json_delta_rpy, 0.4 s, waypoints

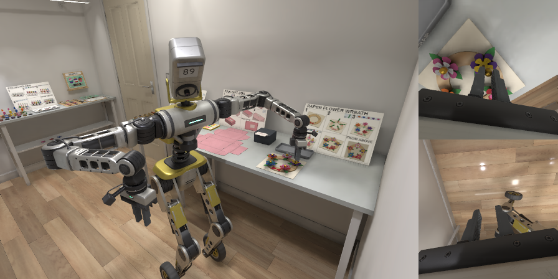R 309 -374 153, 0 0 -100, -94 -34 0, 28. L 346 495 66, 0 0 -100, 72 -69 0, 14. Base. Camera 886 -546 672, -71 57 -40, 64 77 -4

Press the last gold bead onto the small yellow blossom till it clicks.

{"right": {"position": {"x": 0.2, "y": -0.1, "z": -0.1}}, "left": {"position": {"x": -7.9, "y": 6.2, "z": -4.0}, "rotation": {"roll": 0.1, "pitch": 0.2, "yaw": 0.0}, "grip": 0.07}, "base": {"forward": -0.1, "left": 0.0, "turn_left": 0.0}}
